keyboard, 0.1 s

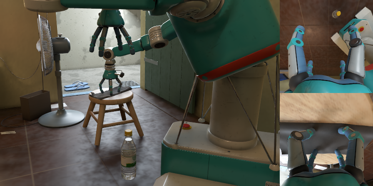R -166 415 1443, 0 100 0, -99 0 -16, 77, tips 0 -45 123, 47 0 124, 0 45 123, -46 0 123. L -92 108 858, 0 100 1, 33 -1 94, 126, tips 0 73 123, 73 0 123, 0 -73 123, -73 0 123. Camera 670, 0 28 96, 100 -1 0

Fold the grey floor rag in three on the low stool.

R> r9 index -1 0 0 L> a16 s12
